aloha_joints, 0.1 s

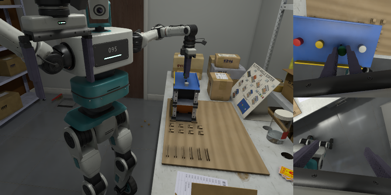R joints -11 130 35 97 -47 101 -152, 370 -347 489, 0 0 -100, 0 -100 0, 128. L joints 81 105 -69 124 99 -98 67, 274 463 280, 0 0 -100, 73 -68 1, 23. Torso joints 400. Base. Camera 833 -583 684, -58 69 -44, 77 64 1
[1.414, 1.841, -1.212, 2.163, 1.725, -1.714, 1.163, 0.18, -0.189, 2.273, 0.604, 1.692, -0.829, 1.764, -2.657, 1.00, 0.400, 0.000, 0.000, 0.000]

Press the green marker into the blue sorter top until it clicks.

[1.435, 1.851, -1.250, 2.167, 1.708, -1.702, 1.154, 0.00, -0.189, 2.274, 0.604, 1.691, -0.829, 1.765, -2.657, 1.00, 0.399, 0.000, 0.000, 0.000]
